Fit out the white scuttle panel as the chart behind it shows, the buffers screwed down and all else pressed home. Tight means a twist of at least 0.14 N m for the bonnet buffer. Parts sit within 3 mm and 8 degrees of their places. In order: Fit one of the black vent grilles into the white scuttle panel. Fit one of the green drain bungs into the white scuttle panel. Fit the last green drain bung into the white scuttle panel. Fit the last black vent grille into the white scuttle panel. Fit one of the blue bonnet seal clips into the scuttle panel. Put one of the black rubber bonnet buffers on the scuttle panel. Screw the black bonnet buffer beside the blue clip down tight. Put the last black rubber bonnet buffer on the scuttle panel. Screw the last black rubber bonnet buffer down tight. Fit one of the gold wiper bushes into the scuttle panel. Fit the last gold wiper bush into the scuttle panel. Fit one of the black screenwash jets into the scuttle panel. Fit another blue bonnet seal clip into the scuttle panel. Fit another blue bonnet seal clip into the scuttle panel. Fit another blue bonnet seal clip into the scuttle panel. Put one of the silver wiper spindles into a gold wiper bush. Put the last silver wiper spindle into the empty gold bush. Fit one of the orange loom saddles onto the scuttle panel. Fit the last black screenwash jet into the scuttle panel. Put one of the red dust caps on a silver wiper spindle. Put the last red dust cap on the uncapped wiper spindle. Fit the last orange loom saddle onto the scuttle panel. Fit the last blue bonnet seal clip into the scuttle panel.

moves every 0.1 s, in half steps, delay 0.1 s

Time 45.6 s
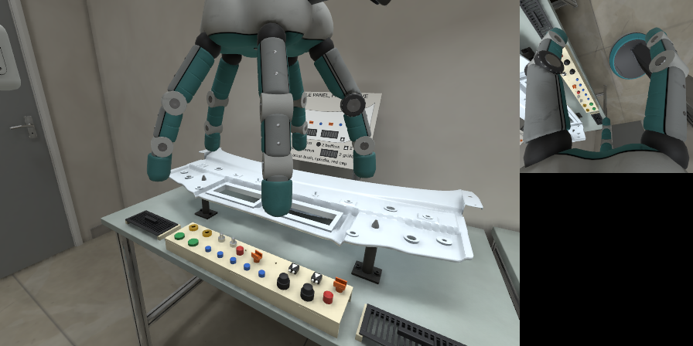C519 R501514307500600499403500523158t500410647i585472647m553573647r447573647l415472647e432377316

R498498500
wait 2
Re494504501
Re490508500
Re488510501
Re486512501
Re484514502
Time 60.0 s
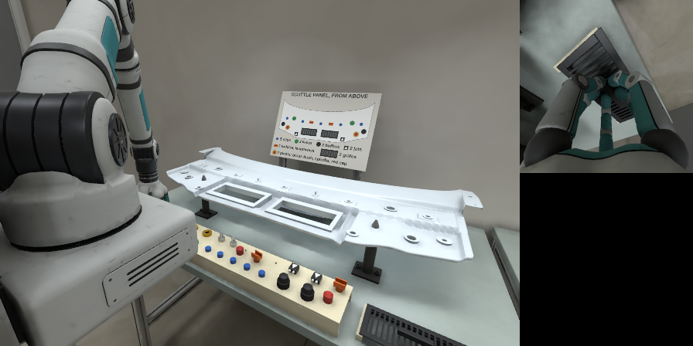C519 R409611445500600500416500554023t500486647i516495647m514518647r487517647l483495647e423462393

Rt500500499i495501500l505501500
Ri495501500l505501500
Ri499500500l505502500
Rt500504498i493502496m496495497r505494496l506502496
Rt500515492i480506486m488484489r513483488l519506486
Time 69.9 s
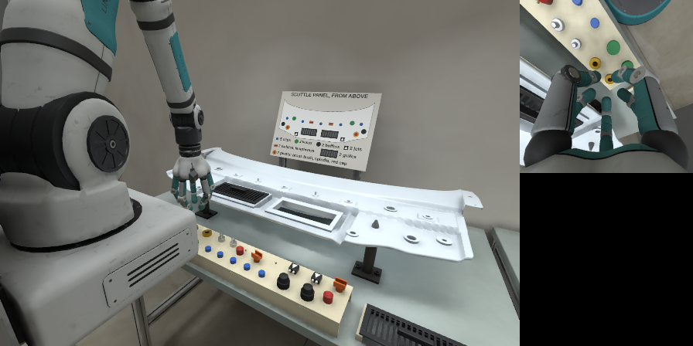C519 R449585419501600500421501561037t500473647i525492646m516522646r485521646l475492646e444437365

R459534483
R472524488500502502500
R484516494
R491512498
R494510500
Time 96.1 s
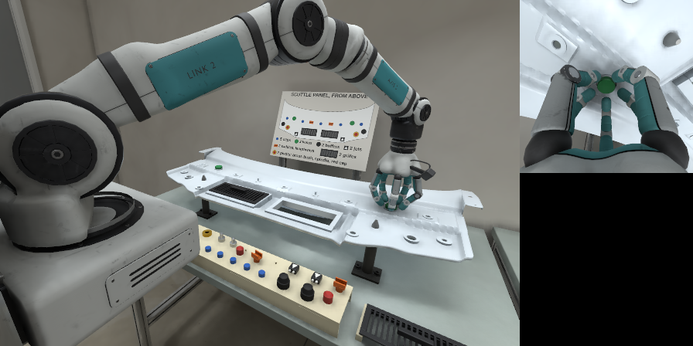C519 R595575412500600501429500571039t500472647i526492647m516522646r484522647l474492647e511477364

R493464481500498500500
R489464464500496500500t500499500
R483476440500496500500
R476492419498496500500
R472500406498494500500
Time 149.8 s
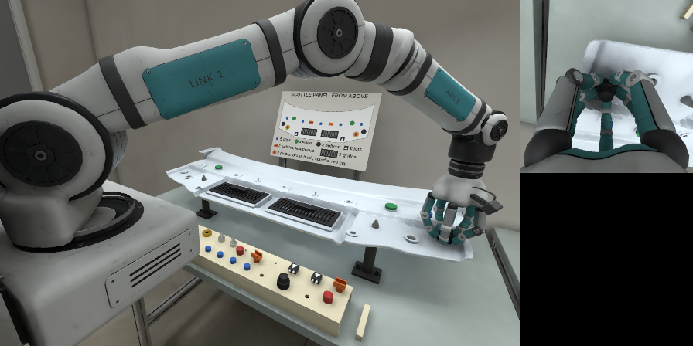C519 R611580378500600500454500589027t500479647i521493647m513517647r487518647l479493647e520483350

Rt500510495i486505492m491488492r510487492l514505492
Rt500520488i472509482m482475481r518475481l527508482
Rt500521488i471509481m481474480r518474480l528509481
R498496499500504500500m482476480
R498496499500518500500m482476481r518476481
R498496499500530500500
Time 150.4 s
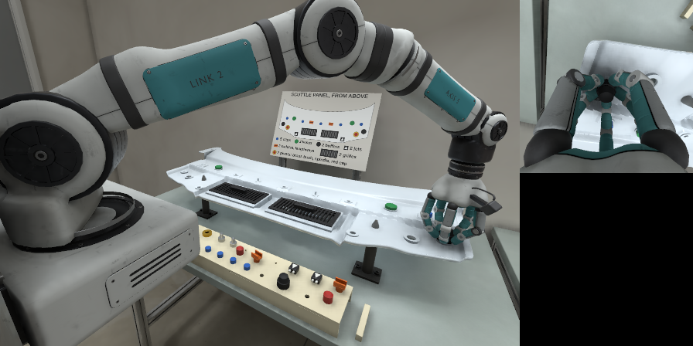C519 R611581378500600500457500590023t500480646i519494646m512516646r489516647l481494646e520483350

R498496499500534500500t500520488r518476480
R498496499500534500500i471510481m482475480r518475480l528508481
R498496499500534498500t500521487i471510480m481475479r518474479l529508480
R498496499500538498500t500522487i470510479m481474478r518474478
R498496499500562500500t500523485i468511476m479473476r520472476l531509477
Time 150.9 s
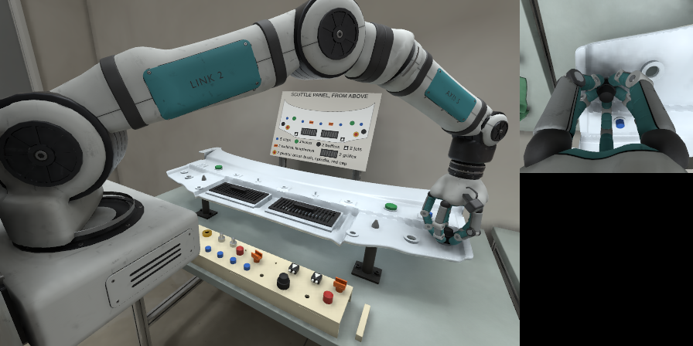C519 R611581378500600500488500599023t500480646i519494646m512515646r489516647l481494646e520483350

R498496499500588500500t500524485m479472475r520471475l532509477
R498496499500578500500t500525483i466512473m478471472r521470472l534510474
R498496499500552500500t500527481i463512470m477469469r523468469l536511471
R498496499500538500500
R498496499500534498500t500527482m477469470
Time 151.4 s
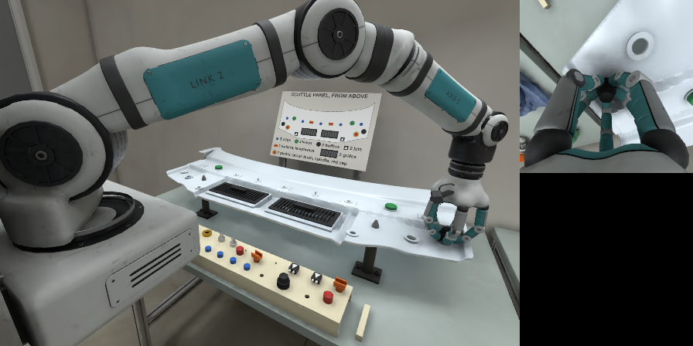C519 R611581378499600500547500588023t500481646i518494646m512515646r489516646l481494646e520483350

R498496499500534498500
R498496499500534500500
R498496499500546500500
R498496499500574500500
R498496499500596500500
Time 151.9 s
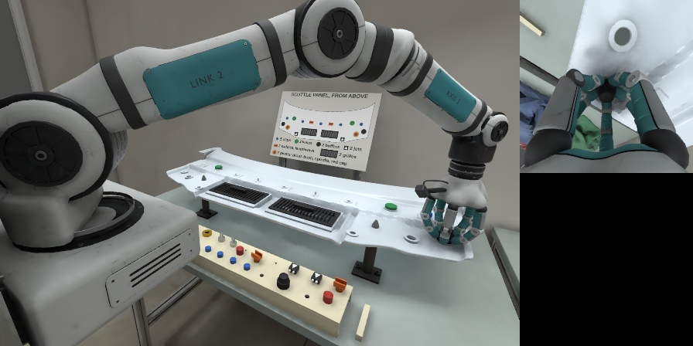C519 R611581378500600500578500562023t500481646i518494646m512515646r489516646l481494646e520483350

R498496499500604500500
R498496499500606500500
R498496499500606500500
R498496499500606500500r522468470l536509472
R498496499498604500500
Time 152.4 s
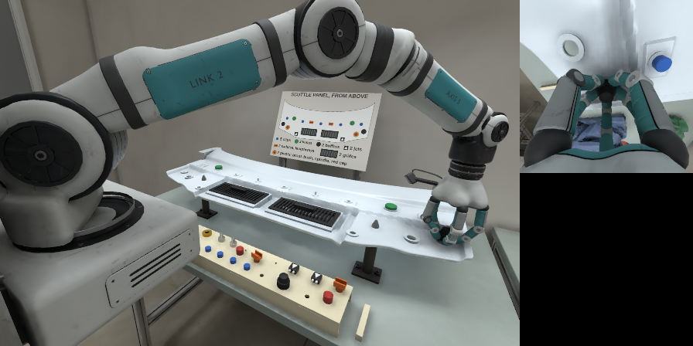C519 R611581378500600501595501469023t500481646i518494646m512515646r489516646l481494646e520483349

R498496499498604500500
R498496499500606498500
R498496499500606498500
R498496499500604500500
R498496499500604500500
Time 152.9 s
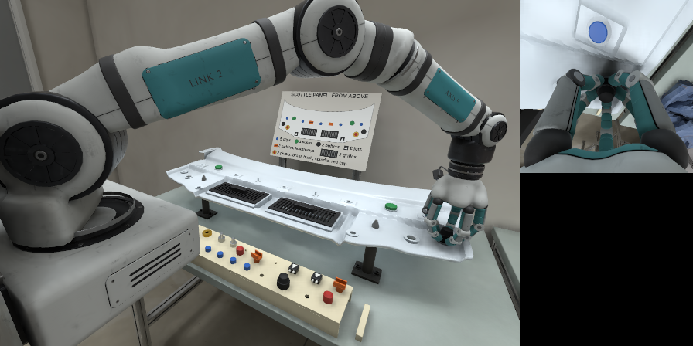C519 R611581378500600500525500403023t500481646i518494646m512515646r489516646l481494646e520483350

R498496499500606500500
R498496499500606500500
R498496499500604500500
R498496499500604500500
R498496499500578500500
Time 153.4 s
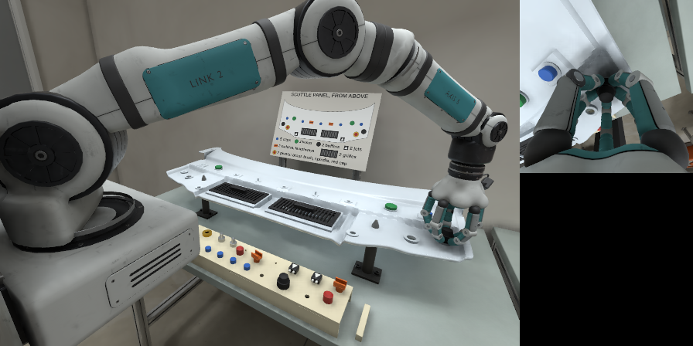C519 R611581378500600500432500427023t500481646i518494646m511515646r489516646l481494646e520483350

R498496499500534500500
R498496499500508500500
hold
Rt500526483i465512472m478470472r522469471l535510473
Rt500513493i481506489m488484489r512483489l519505489
Rt500499500i499500500m500499500r500499500l501500500
Ri501500500m500501500r500501500l499500500
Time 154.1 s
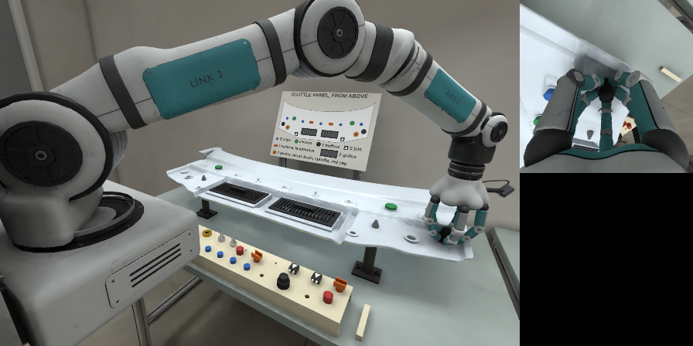C519 R611581378500600500416500446024t500480646i519494646m512516647r488516647l481494646e520483350

hold
Rt500500499i500500499m500500499r500500499l500500499
Rt500499499i501500499m501500499r500500499l500500499
Rt500495499i505498499m503504499r497504499l496498499
Rt500494500i506498500m504505500r497505499l496498500
Rt500496501i504498501m503504500l496498500
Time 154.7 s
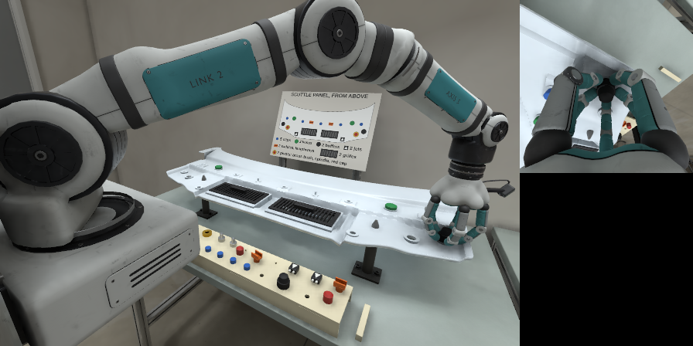C519 R611581378500600500416500446032t500475645i523493646m514519646r486520646l477493646e520483349

Rt500499501i502499501r499502501
R496496501500472500500l499500500
R496496501500428500500r500499500
R498496499500402500500
R498498499500396500500
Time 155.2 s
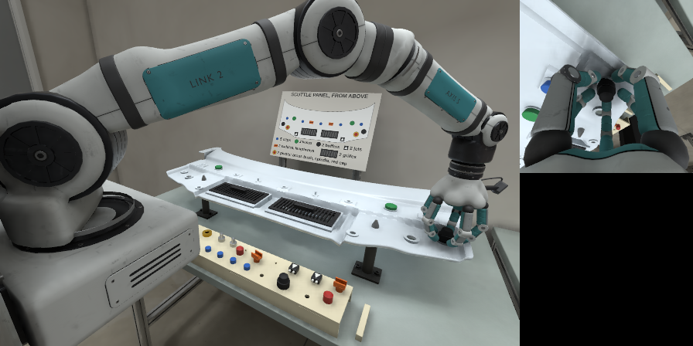C519 R611581378500600500440500420038t500473646i526491647m516522646r484522647l474492646e520483350

R498498499500396500500
R496498499500396500500
R496498499502396500500
R498496500502396500500
R498496499500394500500
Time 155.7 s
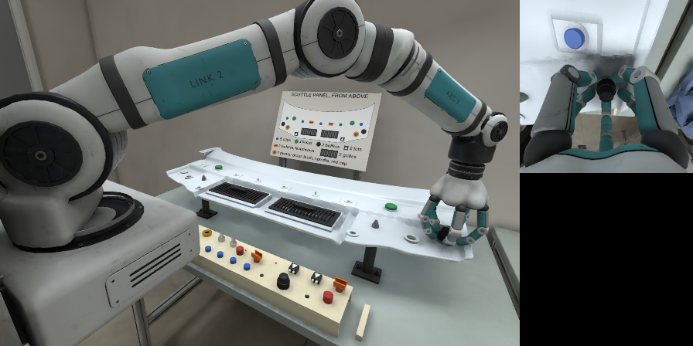C519 R611581378500600500534500406038t500473646i526491647m516522646r484522646l474492646e520483349

R498498499500394498500
R498498500500396500500
R498496500500396500500
R496498499500396500500
R496498499500396500500
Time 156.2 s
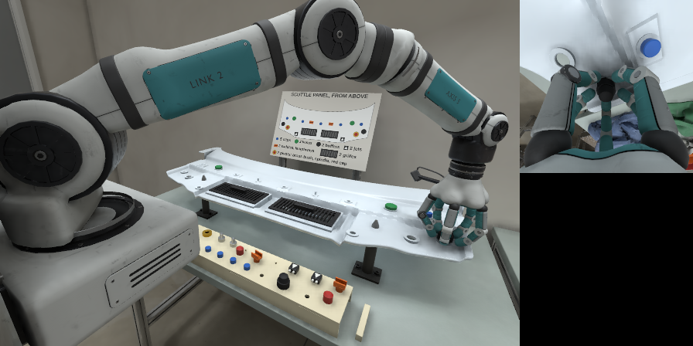C519 R611581378500600500598500478038t500473646i526491647m516522646r484522646l474492646e520483350

R498496499500394500500
R498496499500394500500
R498498499500396500500
R498498500500396500500
R498498500500396500500
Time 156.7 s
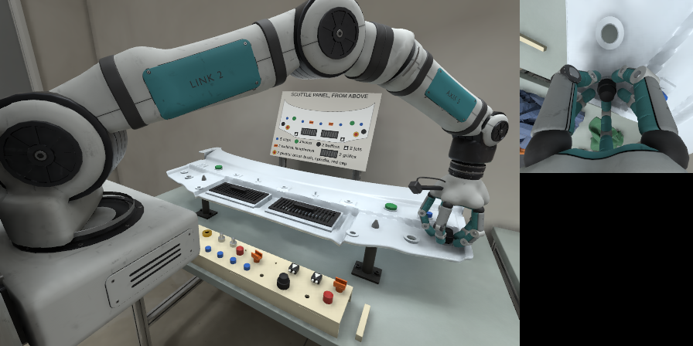C519 R611581378500600500571500570038t500473646i526491647m516522646r484522646l474492646e520484350

R496498499500394500500
R496498499500394500500
R498496499500396500500
R498496500500396500500
R498498500502420500500t500503500i497501500m498498500r502498500l502501500
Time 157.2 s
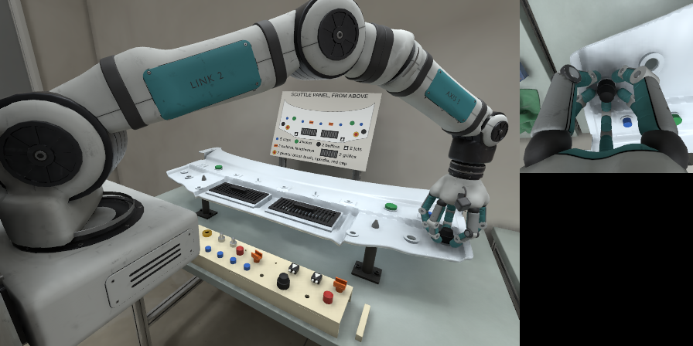C519 R611581378499600500479500598038t500473646i526491647m516522646r484522646l474492646e520484350

R496498499501462498500t500505500i495502500m498497500r503497500l504501500
R496496499500490498500i495502500m498497500r503497500
Rt500505500i495502500m497497500r503496500l504501500
R498498499t500505500i495502500m497497500r502496500l504501500
Rt500499500i495502500m497497500r502496500l504501500
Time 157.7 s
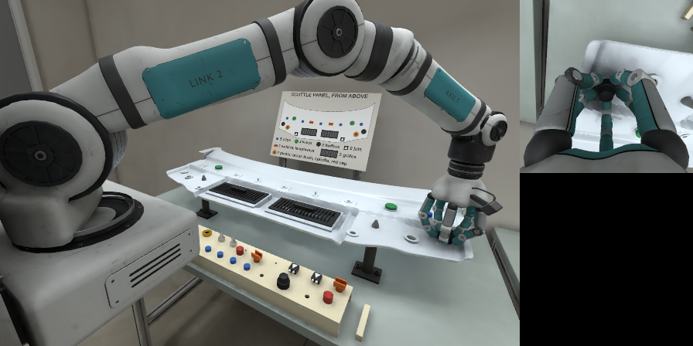C519 R611581378500600500453500588028t500478647i521493647m513519646r487518647l478493646e520483350

Ri500500499m498496500r500500499l504501500
Rt500507497i490503495m496493496r505492495l508502496
Rt500519490i476508484m487481486r514480485l522507486
Rt500528483i464512472m480472474r521470474l534511474
R498498500500524500500t500528481i462512469m478470471r523468471l535512471
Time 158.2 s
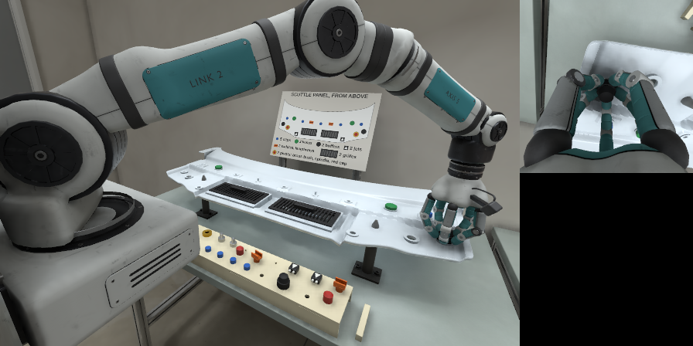C519 R611581378500600500454500589023t500481646i518495646m511516646r488517646l481493646e520483350

R498496500500566500500i463511470
R498496500500594500500t500527482l534512472
R498496500500602500500r521468471
R498496499500604500500m478471472
R498496499500604498500
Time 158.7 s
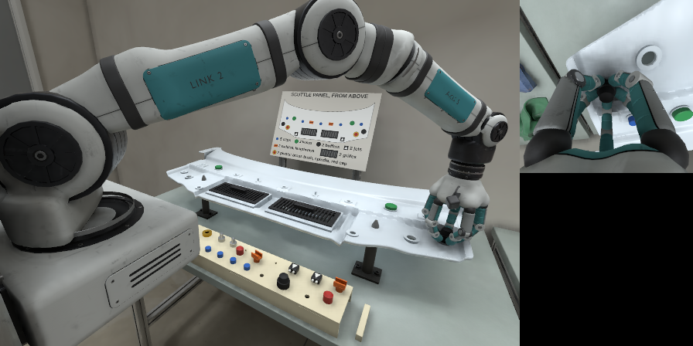C519 R611581378499600500533501594023t500481646i518494646m512516645r489517646l481494645e520484350

R498496499500602498500
R498496499502602500500
R500496498502604500500
R500496498500604500500
R498496499500604500500
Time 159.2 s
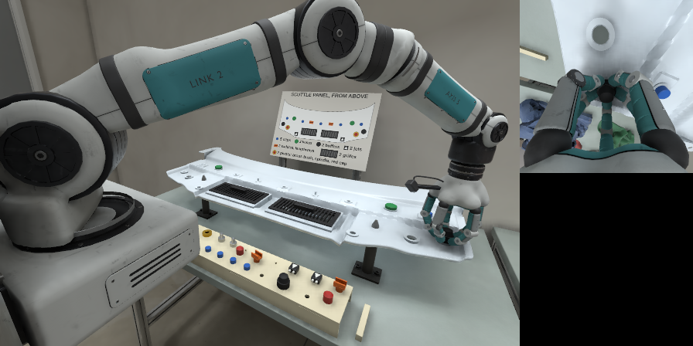C519 R611581378500600500597500525023t500481646i518494646m512516645r489517646l481494645e520483350

R498496499500604500500
R500496498500604500500i464513470l534512473
R500496498498604500500
R498496499498604499500
R498496499500602498500
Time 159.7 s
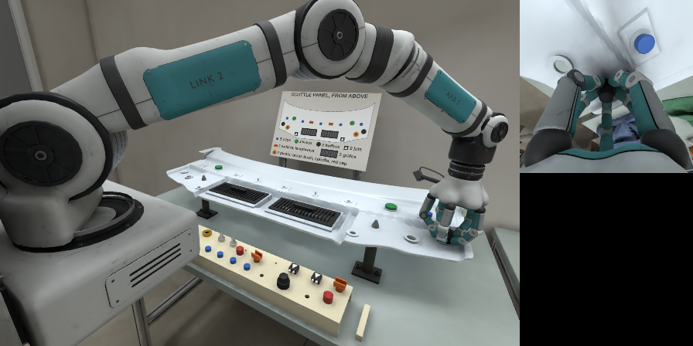C519 R611581379500600500574500432023t500481646i518495646m511516645r489517646l481494645e520483350

R497496497500602500500
R497496497500602500500
R497496497500596500500
R497496497500586500500
R497496497498574500500
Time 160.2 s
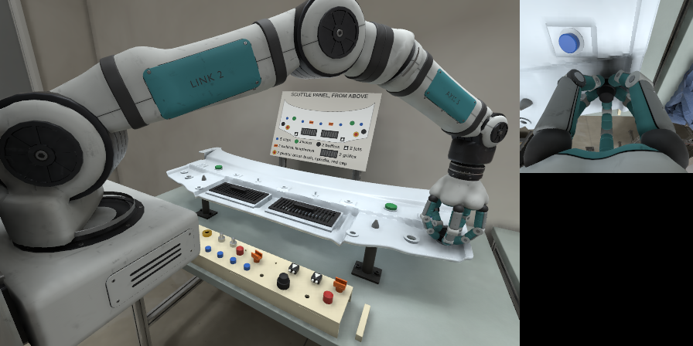C519 R611581379500600501491501400023t500481646i518494646m512515645r490517646l481495645e520483349

R497496497498560500500m477472473r520467471
R497496497500546500500i464515470m476473473r519467471l534509474
R497496497500534500500
R497496497500518500500t500527481m474474472r517466471l534507474
Ri465518469m472475472r515465471l534505474
